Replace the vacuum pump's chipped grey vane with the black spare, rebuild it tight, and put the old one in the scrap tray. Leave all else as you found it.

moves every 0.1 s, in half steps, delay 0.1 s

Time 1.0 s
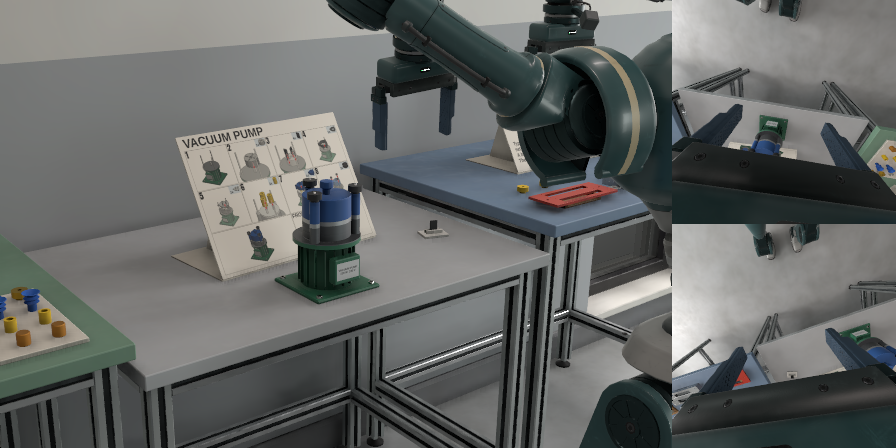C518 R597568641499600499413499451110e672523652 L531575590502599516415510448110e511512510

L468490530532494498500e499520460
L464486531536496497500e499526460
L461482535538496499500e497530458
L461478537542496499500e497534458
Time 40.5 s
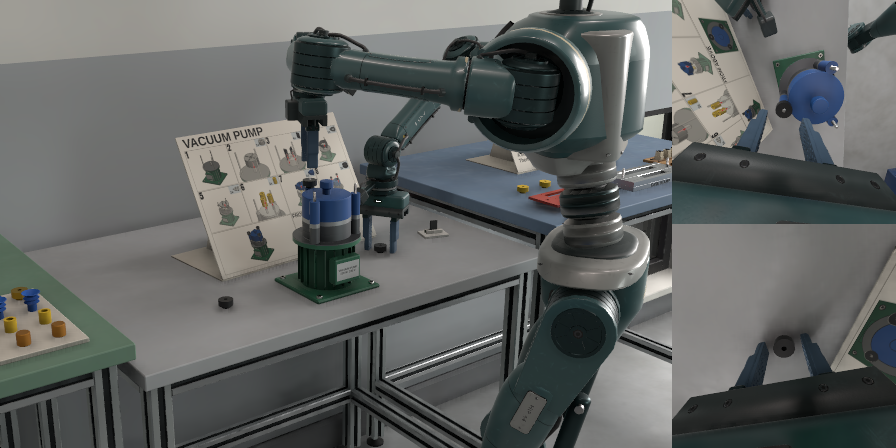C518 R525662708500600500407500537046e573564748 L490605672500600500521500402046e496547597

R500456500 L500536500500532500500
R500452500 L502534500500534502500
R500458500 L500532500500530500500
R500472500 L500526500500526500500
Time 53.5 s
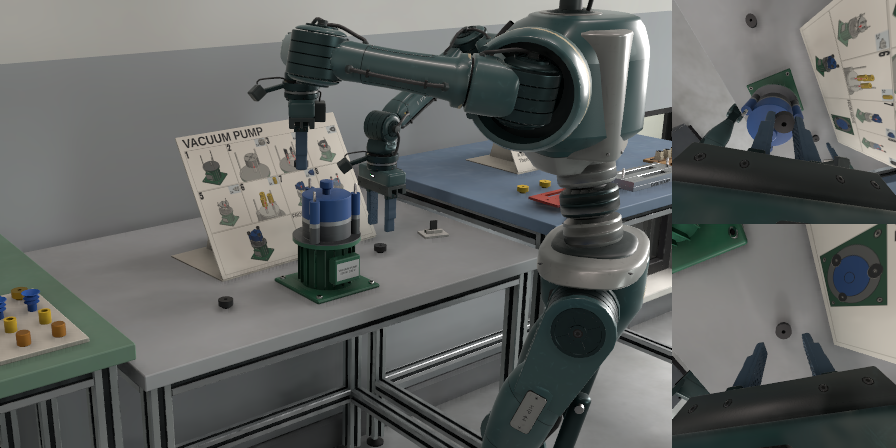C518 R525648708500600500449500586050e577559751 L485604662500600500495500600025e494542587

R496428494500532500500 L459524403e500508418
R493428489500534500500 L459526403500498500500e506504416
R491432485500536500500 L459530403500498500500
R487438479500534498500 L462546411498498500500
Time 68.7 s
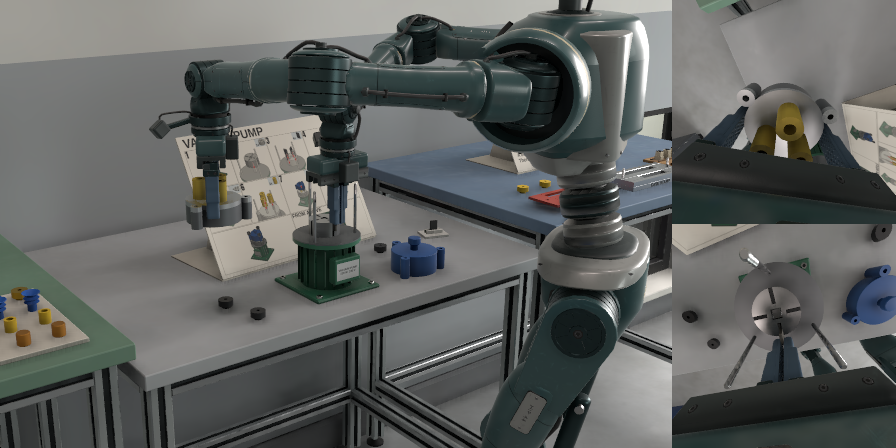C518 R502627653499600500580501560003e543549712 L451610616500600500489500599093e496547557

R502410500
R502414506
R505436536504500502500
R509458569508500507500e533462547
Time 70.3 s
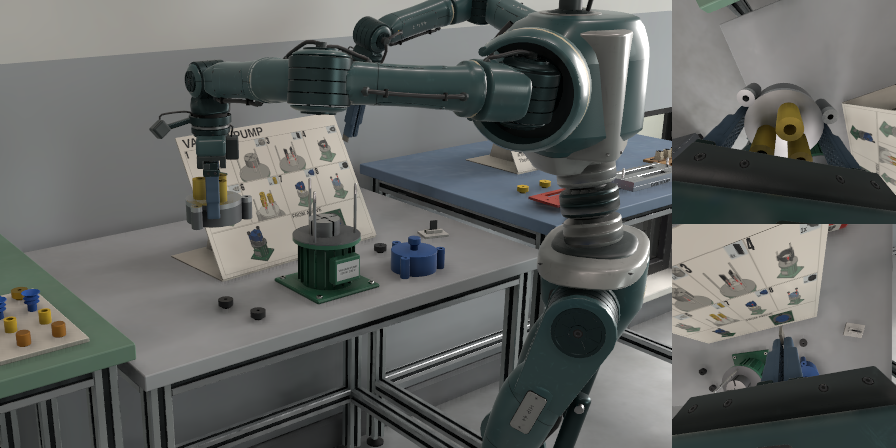C518 R508600719479597516576506564003e582534751 L451610616500600500489500599093e496547557

R510494609509498511500e560514524
R504494609507498509500e553514520
R496494610507498509500e543516515
R488494609509498511500e531514510
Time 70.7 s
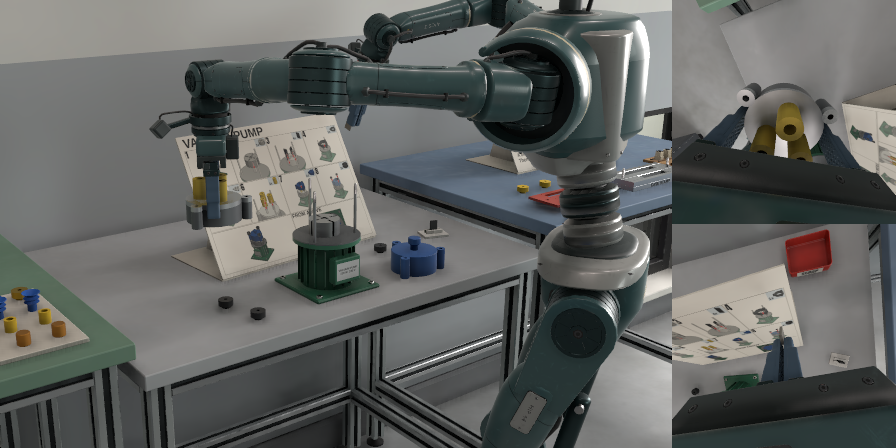C518 R510599743472594521575507566003e595537757 L451610616500600500489500599093e496547557

R478494607509500511500e514510505
R470492606509500509500
R464494604509498509500
R459498601509498511500
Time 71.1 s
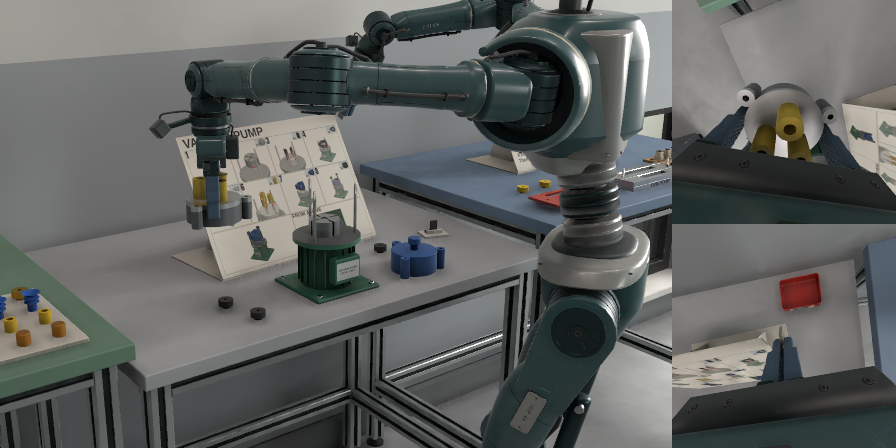C518 R505598766466590526574508567003e599539758 L451610616500600500489500599093e496547557

R455510597511498511500
R455528589511498513500
R460556575511498513500
R470578558513498513500
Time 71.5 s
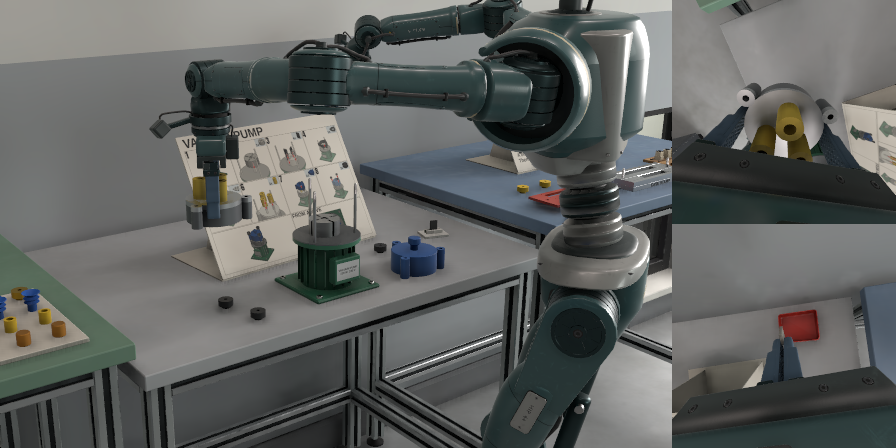C518 R496600787459585532572509569003e592543757 L451610616500600500489500599093e496547557

R480594533513496513500
R489602513509498513500e484544497
R496604504509498511500e480542495
R498606500509498509500
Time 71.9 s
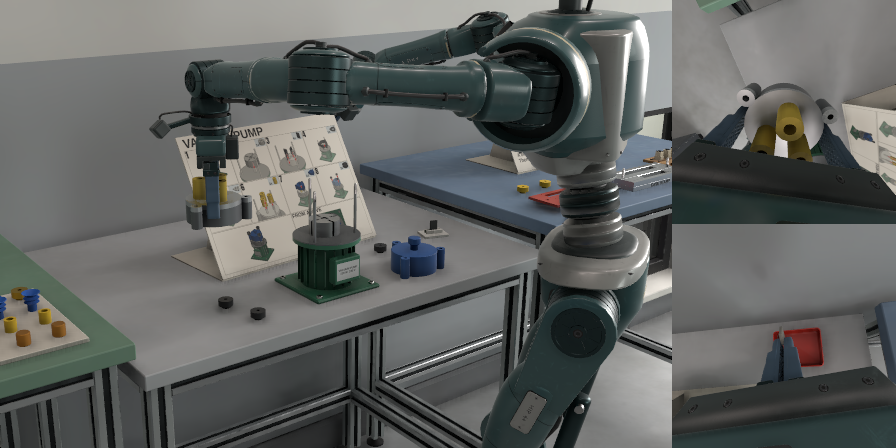C518 R491619796451578538570509571003e587553756 L451610616500600500489500599093e496547557

R498602496507498509500
R498596498507498509500
R498572498505498508500
R500548498504500504500
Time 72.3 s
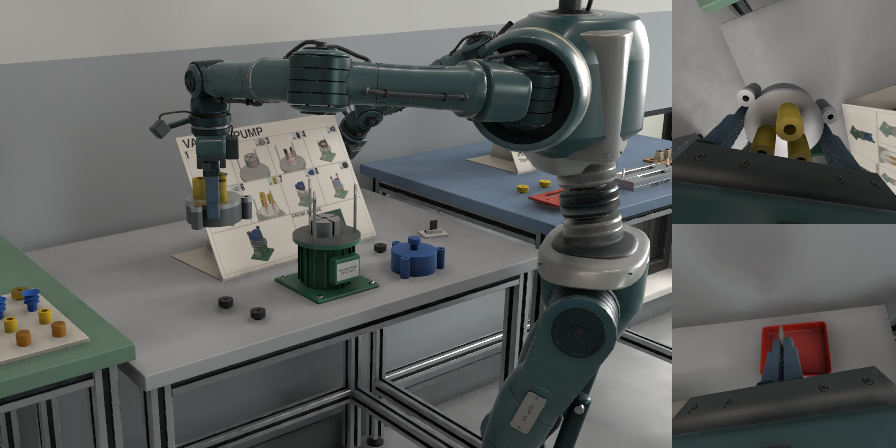C518 R491641796446573542568509572003e583564754 L451610616500600500489500599093e496547557

R500524500502500502500
hold
hold
R502498498
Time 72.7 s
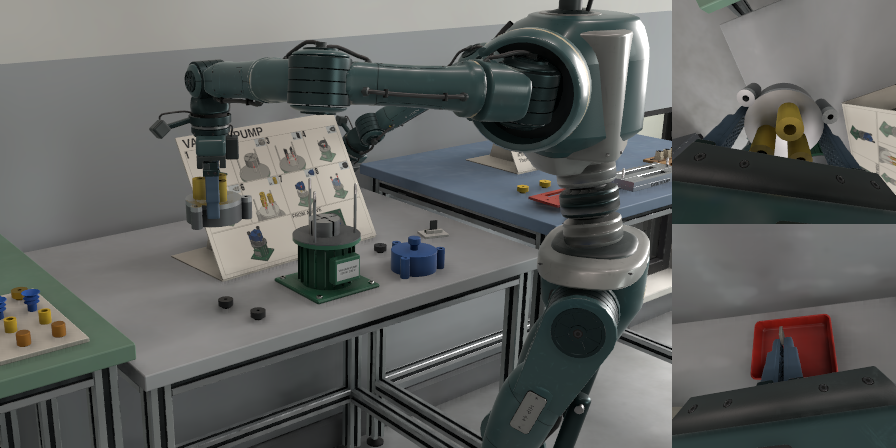C518 R490647796444571543568509573003e582569752 L451610616500600500489500599093e496547557

hold
hold
R508514501
R514528501
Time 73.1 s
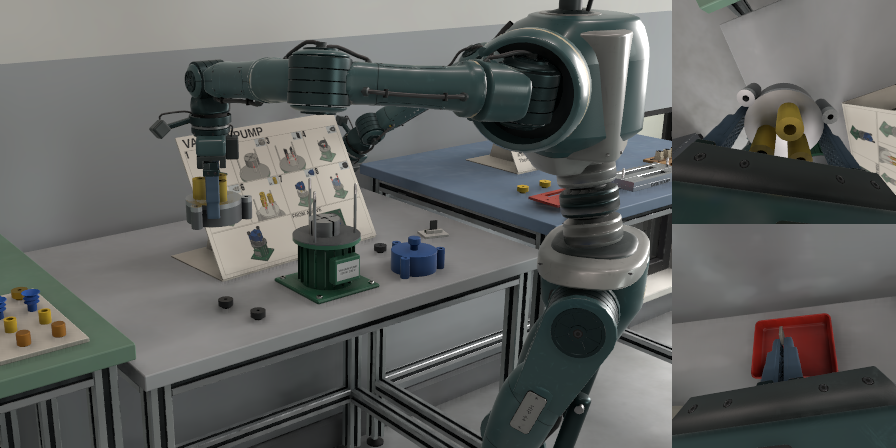C518 R491647796444571543568509573003e582569752 L451610616500600500489500599093e496547557

R512538501
R506538500
R502534500
R502526500500500500511
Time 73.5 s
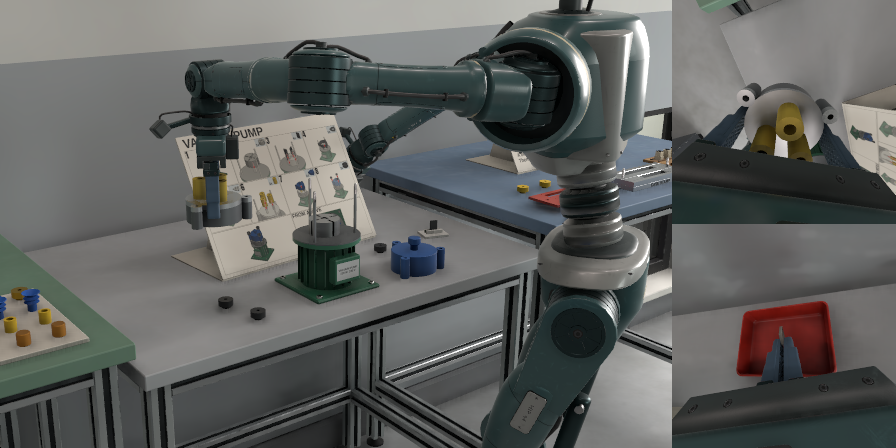C518 R493655796444571543568509573003e582573751 L451610616500600500489500599093e496547557

R500514500
hold
hold
R502496500
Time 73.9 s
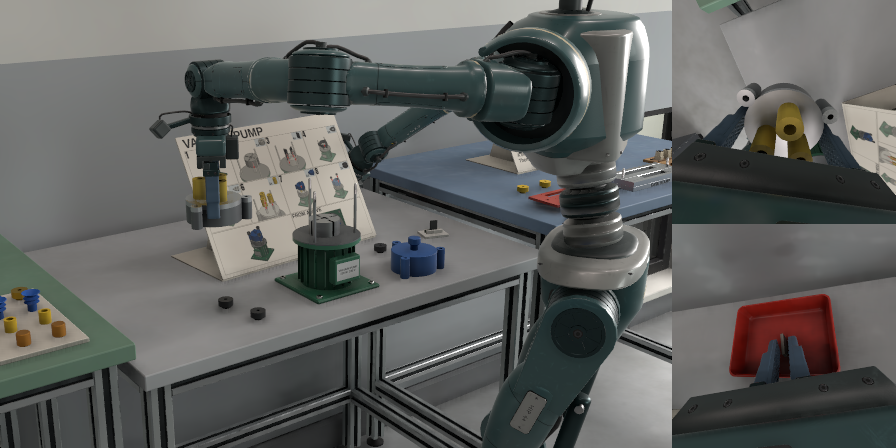C518 R492658796444571543568509573014e580576749 L451610616500600500489500599093e496547557

R502476502e505482510
R504456500e515460517
R515456487501492490500e520452522
R532466472502484478512e526446522
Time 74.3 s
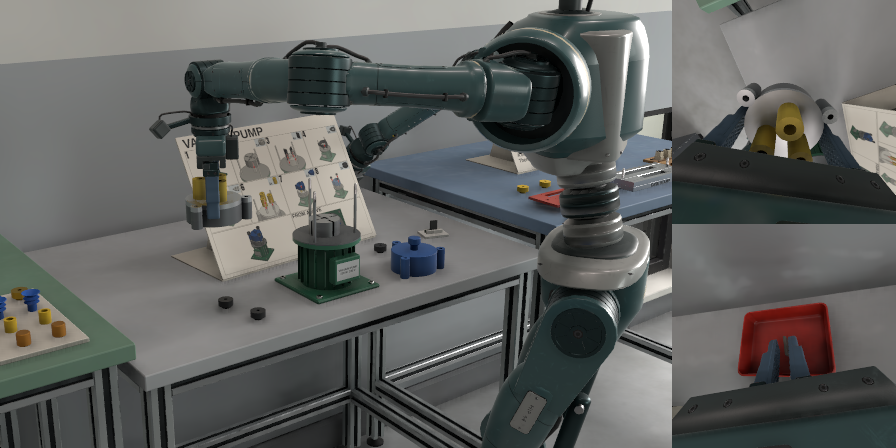C518 R493652796444571543568509573014e582572751 L451610616500600500489500599093e496547557

R547482457502480474500
R558492450502478472500
R562498446500476472500e545478519
R562498444500476474500
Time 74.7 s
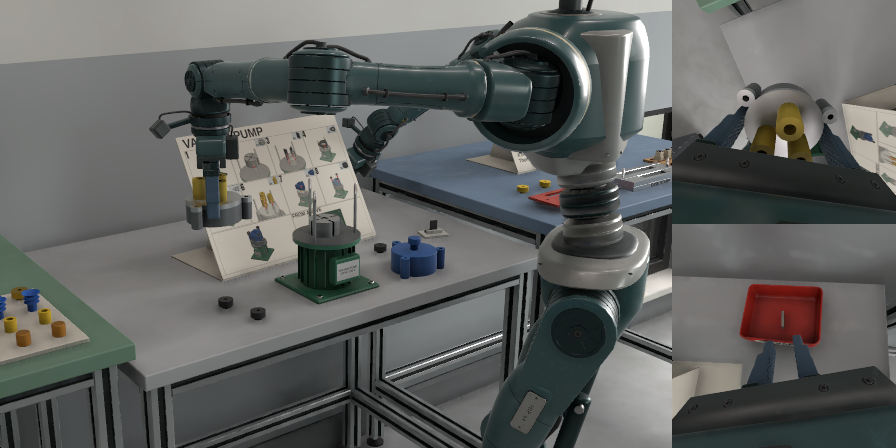C518 R503648787453580537556495583026e589562756 L451610616500600500489500599093e496547557

R562498444500476474500
R562496444498474474500
R562498444496474474500e539488509
R562498446496474476500e542494507
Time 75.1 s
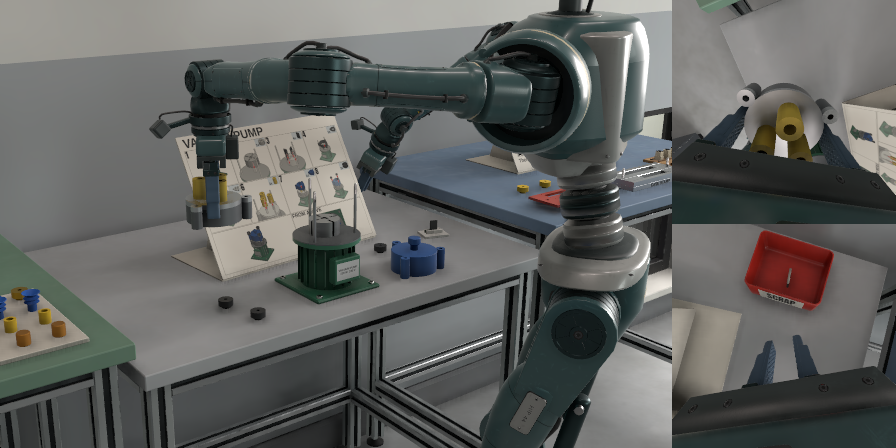C518 R517648775463588529538486591026e598558759 L451610616500600500489500599093e496547557

R562498446496472478500
R562498444496472478500
R562498444496472478500
R562496444494472477500
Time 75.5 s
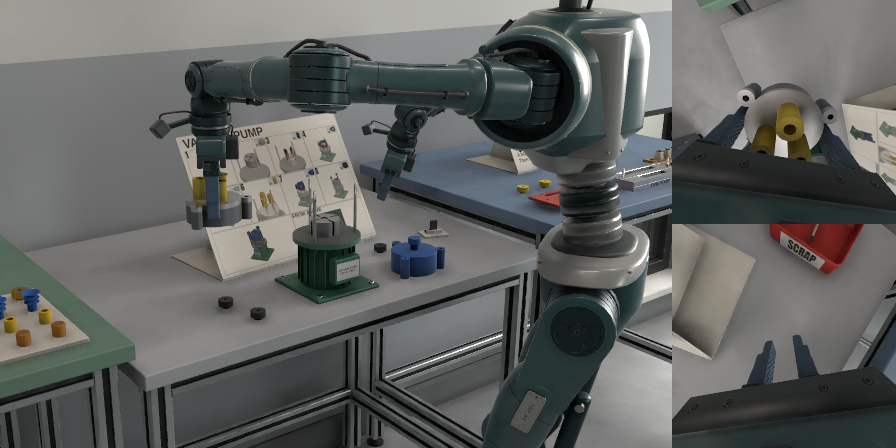C518 R530647764473594520517484597026e607556761 L451610616500600500489500599093e496546557

R562496444492472477500
R562496446491474479500e534506500
R562496446491472479500e534506500
R562496446491472481500e530500500
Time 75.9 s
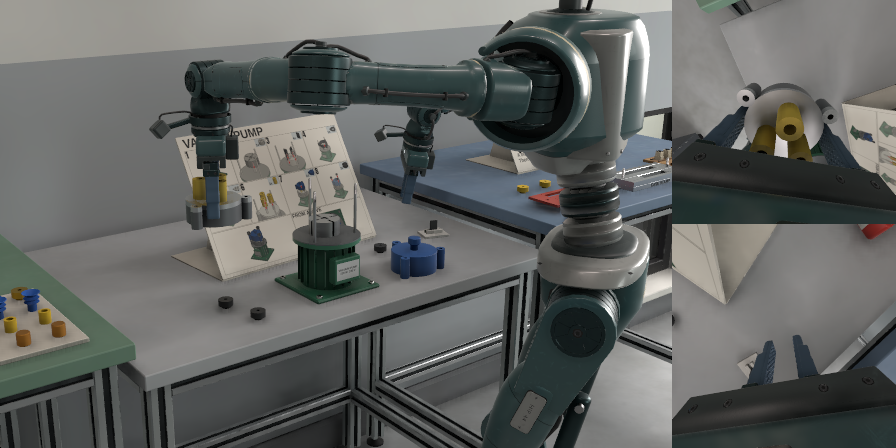C518 R543647752485598511494488599026e614556761 L451610616500600500489500599093e496547557

R560494446489472483500
R560496448489474483500
R549496457491478485500
R534496470493484489500
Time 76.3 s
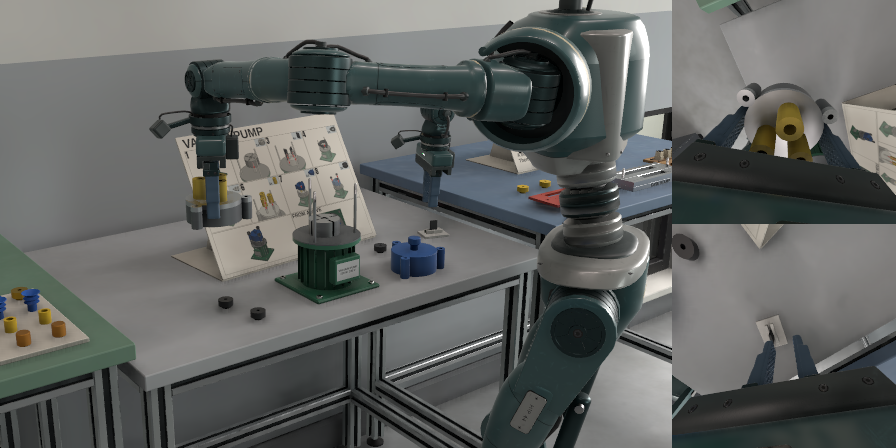C518 R556646741497600502473497596026e620556761 L451610616500600500489500599093e496547557

R519498485496490494500
R506500494
R500500500500500500500
R500500500
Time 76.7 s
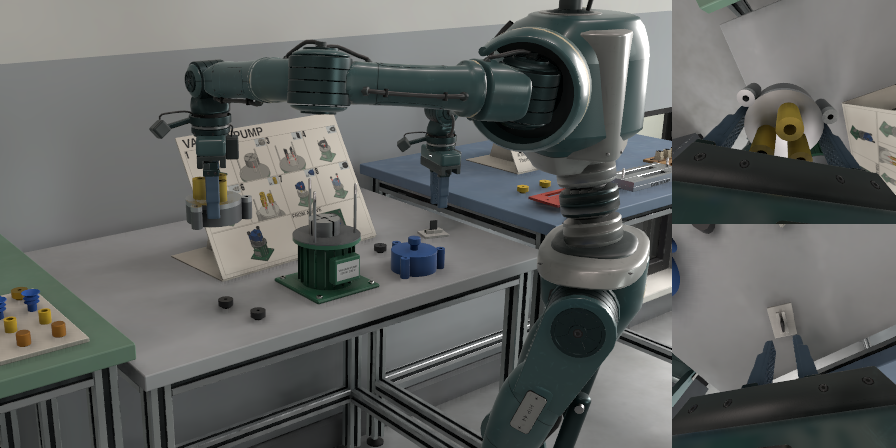C518 R559645738500600500467500594026e622556761 L451610616500600500489500599093e496547557

hold
hold
R500516500
R500532500500502500500
R500542500
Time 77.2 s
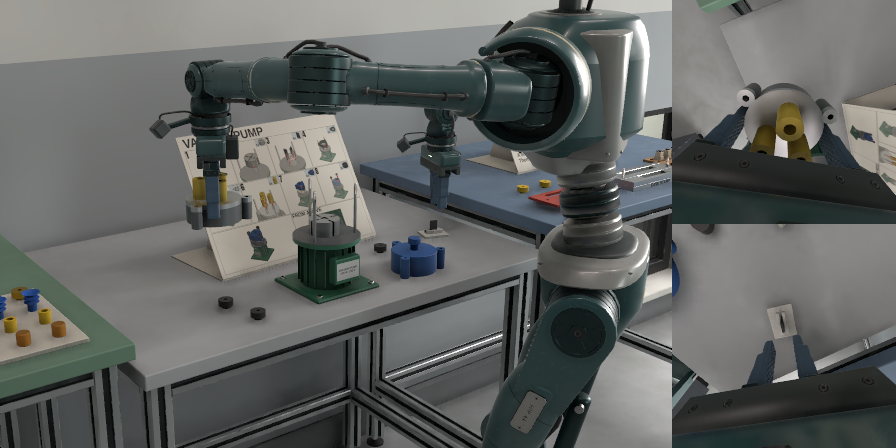C518 R559647738500600500467500595026e621556761 L451610616500600500489500599093e496547557

R500542500
R500536500
R500526498
R500514500
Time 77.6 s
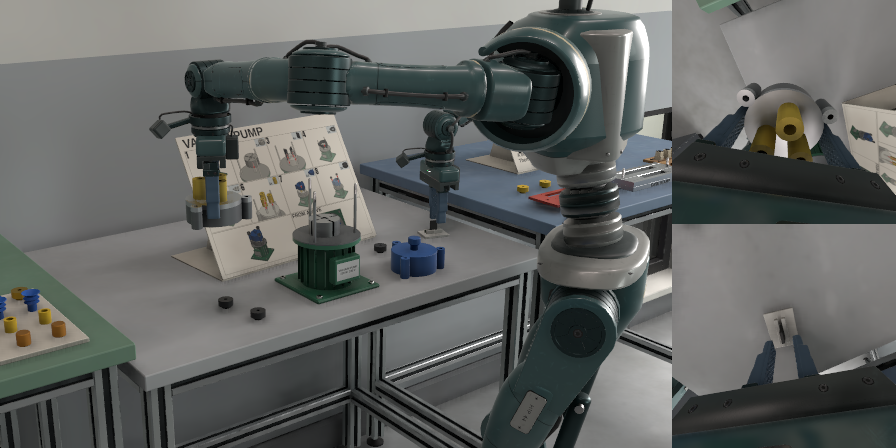C518 R559655738500600500468500595026e617559761 L451610616500600500489500599093e496547557

hold
hold
R502498500500500502474
hold
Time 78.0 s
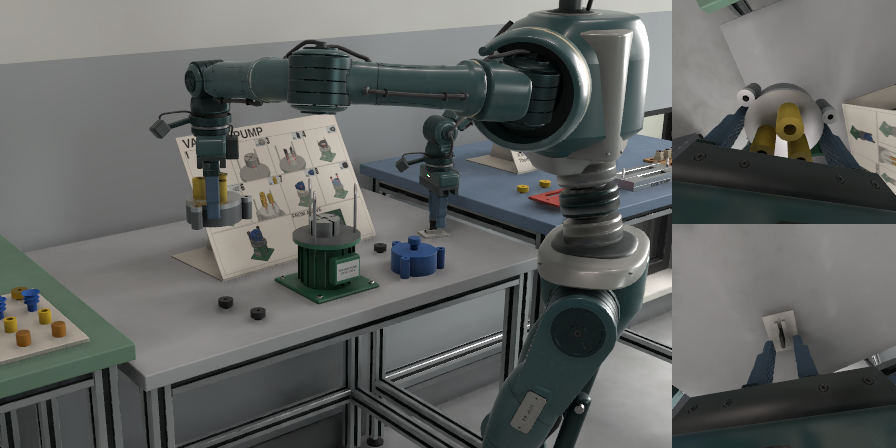C518 R559657738500600500468500595026e616559761 L451610616500600500489500599093e496547557

R500500500
hold
hold
hold
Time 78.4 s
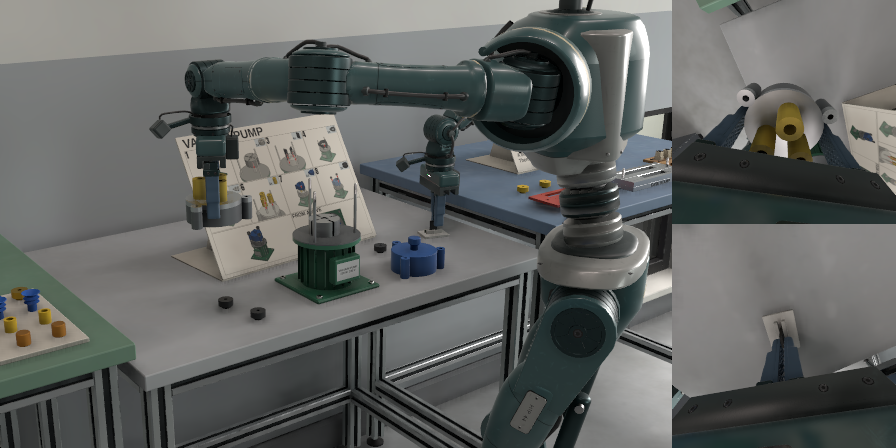C518 R559657738499600500468500595003e616559761 L451610616500600500489500599093e496547557

hold
hold
R502478500500502500500
R500452498500506500500
R496426496500516500500
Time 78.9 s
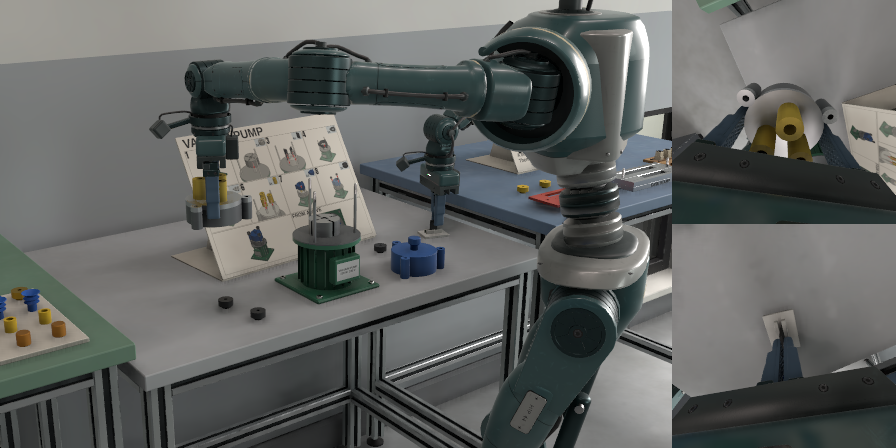C518 R559655738499600500469500595003e617559761 L451610616500600500489500599093e496547557

R491412485500524498500
R475420462500528498500
R458436439500530500500
R449448424500528500500
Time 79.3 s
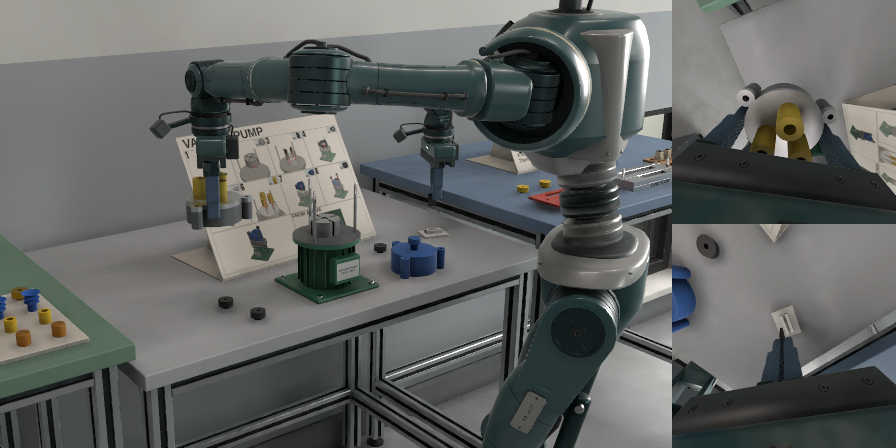C518 R556639734500600500484500599003e620555761 L451610616500600500489500599093e496547557

R446452420500528500500
R444454420500528500500
R444454420500528502500e405478483
R446454420498528502500
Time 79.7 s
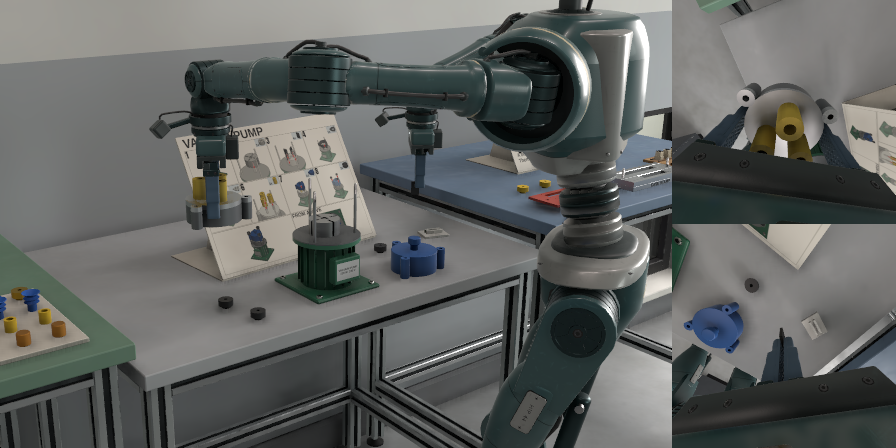C518 R545628717500600500505500600003e603553760 L451610616500600500489500599093e496547557

R448456420498528500500
R446454420500528500500
R444454420500528500500
R444454420500528502500
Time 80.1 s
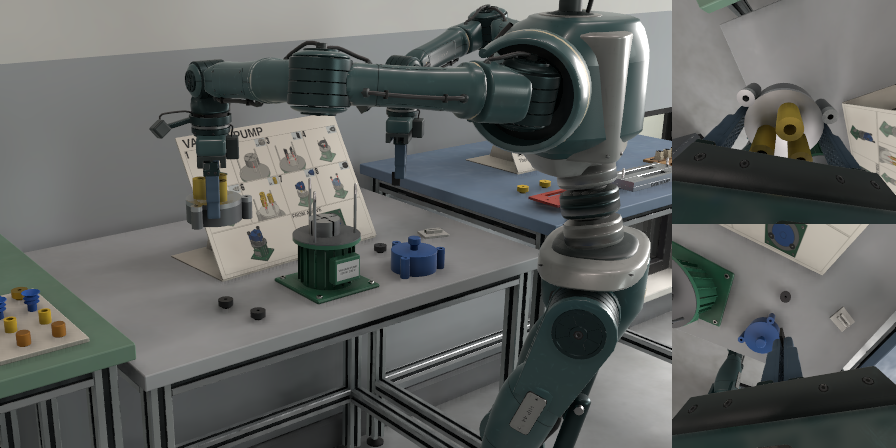C518 R533618700500600500526500597003e583548754 L451610616500600500489500599093e496547557

R446456420500528502500e420470444
R446454420500528500500
R446454420498526500500
R446456420498526502500
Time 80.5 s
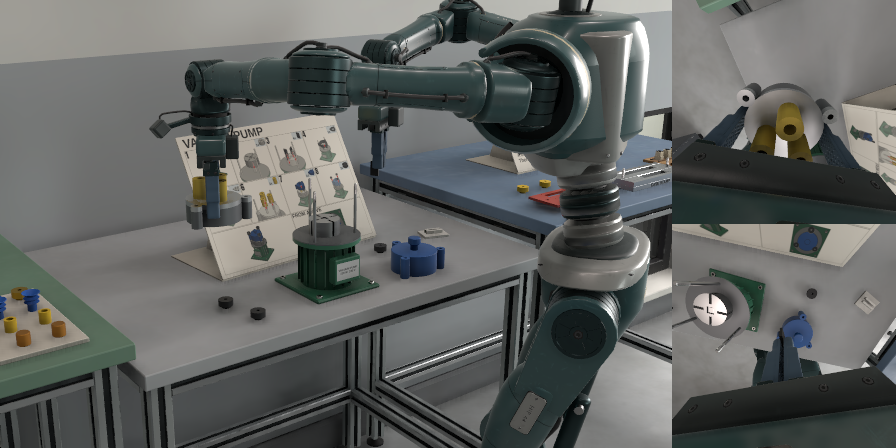C518 R521608682500600500545500589003e565542742 L451610616500600500489500599093e496547557

R446456420500528502500
R446454420500528502500
R448460422500528502500
R457494435500530500500
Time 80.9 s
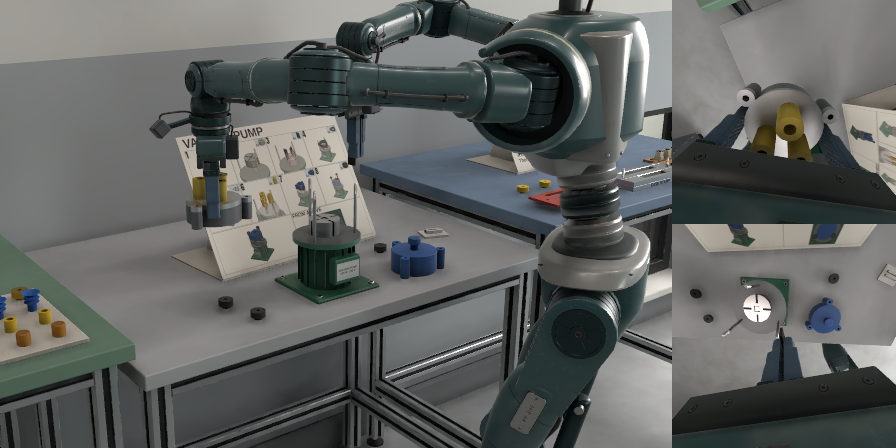C518 R509598664500600500562500578003e552538726 L451610616500600500489500599093e496547557

R467530452500532500500
R482562475500526502500
R495580492500518502500
R500582500
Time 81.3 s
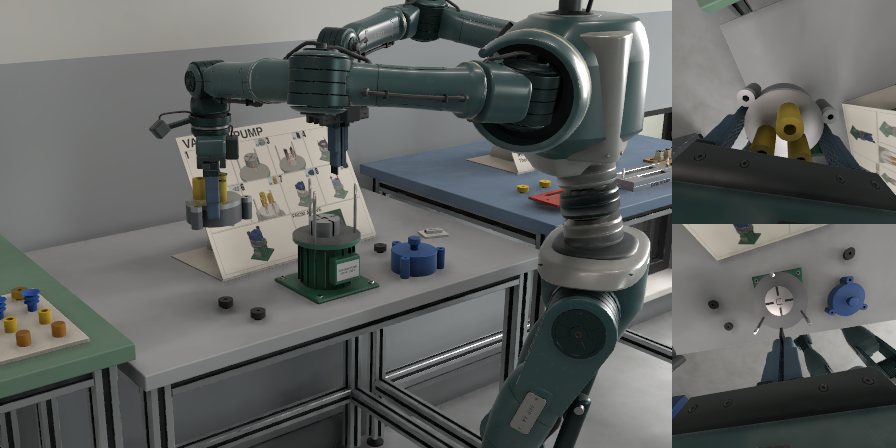C518 R502603654500600500578500563003e546540714 L451610616500600500489500599093e496547557

R502576500
R502560500
R502544500
R502522500
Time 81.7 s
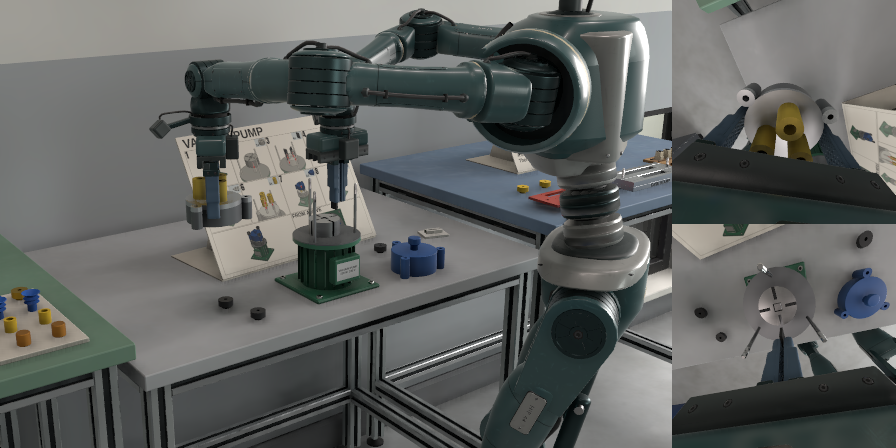C518 R502619653500600500580500560003e544548714 L451610616500600500489500599093e496547557

R502506500
hold
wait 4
R500508500
R500516500500502500500
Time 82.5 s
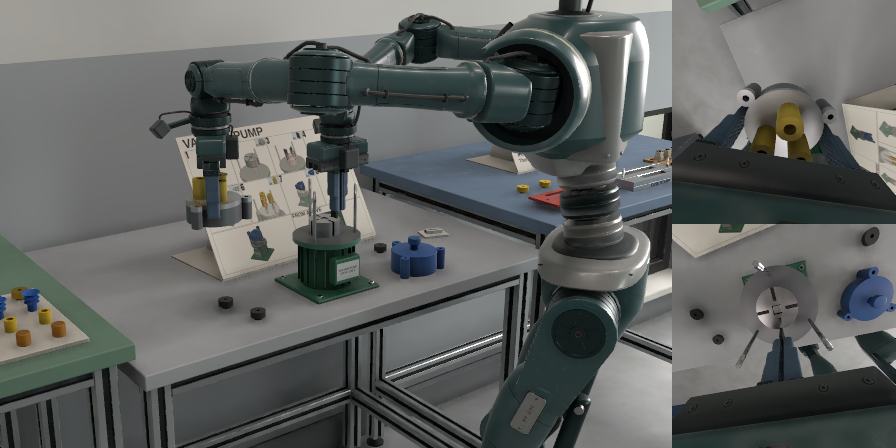C518 R502622654500600500580500560003e544550714 L451610616500600500489500599093e496547557

R502518498
R502512500
R502506500
R500502500
